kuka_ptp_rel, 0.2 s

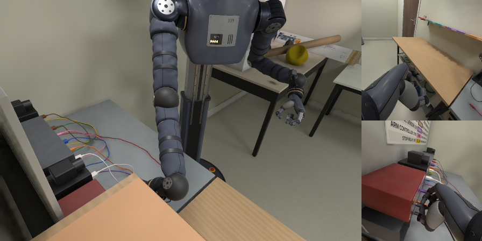R joints 41 5 0 35 -45 -103 151, 539 -429 155, 10 -48 -87, -83 -52 19, 0, tips 15 36 106, 19 56 108, 7 45 62, -10 43 56, -22 42 51. L joints -39 17 23 130 69 -51 13, 335 242 268, 19 -74 -64, -97 -25 0, 11, tips 18 -29 107, 17 -65 108, 6 -43 74, -10 -40 66, -21 -39 59. Torso joints 881. Base. Camera 952 -365 786, -78 21 -59, 22 97 6

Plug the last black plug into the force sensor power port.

R: PTP_REL {A1 0.39, A2 0.06, A3 0.01, A4 -0.64, A5 0.02, A6 0.22, A7 0.11}
R: GRIP(0.0)
R: SET_thumb({thumb_x 1.1, thumb_y 0.0, thumb_z 0.1})
L: PTP_REL {A1 0.05, A2 0.00, A3 -0.03, A4 -0.01, A5 -0.07, A6 -0.02, A7 0.06}
L: GRIP(10.9)
